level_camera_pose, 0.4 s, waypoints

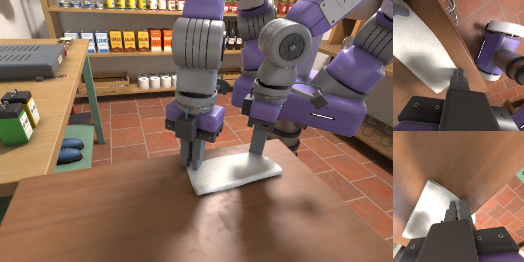R 9 298 352, 0 100 0, -91 0 41, 12. L 153 298 406, 0 100 0, 42 0 91, 0. Camera 1137, 3 54 84, 100 -6 0
R502574338500600500409500541012 L538574351500600500542500591000

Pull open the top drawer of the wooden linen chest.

R502574338500600500409500541015 L538574351500600500542500591015
